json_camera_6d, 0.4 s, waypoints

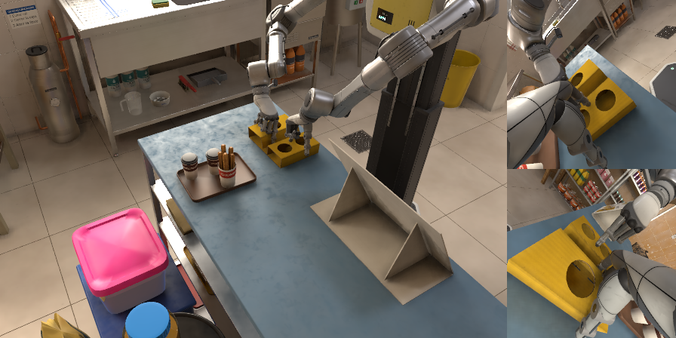R 43 -135 1717, -21 83 52, 51 55 -66, 77, tips 8 -13 132, 16 114 134, 6 47 79, -11 43 70. L 162 -87 1600, -2 86 51, 48 46 -75, 70, tips 9 10 133, 17 -105 136, 7 -47 80, -11 -44 71. Base. Camera 1055, 0 -75 -66
{"right": {"position": [0.043, -0.135, 1.717], "rotation": [0.834, -0.123, 0.537, 0.508, 0.551, -0.663], "gripper": 0.077, "thumb": [0.008, -0.013, 0.132], "index": [0.016, 0.114, 0.134], "middle": [0.006, 0.047, 0.079], "ring": [-0.011, 0.043, 0.070]}, "left": {"position": [0.162, -0.087, 1.600], "rotation": [0.880, -0.230, 0.416, 0.475, 0.456, -0.752], "gripper": 0.070, "thumb": [0.009, 0.010, 0.133], "index": [0.017, -0.105, 0.136], "middle": [0.007, -0.047, 0.080], "ring": [-0.011, -0.044, 0.071]}, "base": [0.000, 0.000, 0.000]}

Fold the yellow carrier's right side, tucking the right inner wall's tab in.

{"right": {"position": [0.044, -0.130, 1.719], "rotation": [0.835, -0.123, 0.536, 0.508, 0.546, -0.666], "gripper": 0.070, "thumb": [0.010, -0.006, 0.133], "index": [0.016, 0.113, 0.134], "middle": [0.006, 0.047, 0.080], "ring": [-0.011, 0.043, 0.070]}, "left": {"position": [0.163, -0.081, 1.601], "rotation": [0.878, -0.231, 0.420, 0.479, 0.433, -0.764], "gripper": 0.067, "thumb": [0.009, 0.009, 0.133], "index": [0.016, -0.102, 0.136], "middle": [0.007, -0.047, 0.080], "ring": [-0.011, -0.044, 0.071]}, "base": [0.000, 0.000, 0.000]}
